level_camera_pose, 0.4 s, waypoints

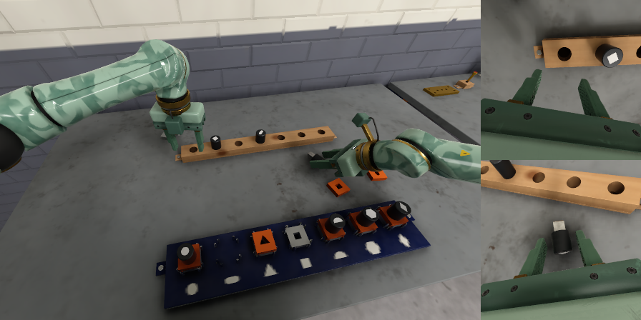R 229 415 366, -44 71 55, 78 0 63, 48. L -141 368 373, 1 100 0, 100 -1 -7, 60. Base. Head 0 49. Camera 441, 0 75 66, 100 0 0
R557604341456571555578500563048 L465592343501600500600499493060 B500500500 E500500

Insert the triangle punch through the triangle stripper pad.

R557606341456571555578499563048 E501500
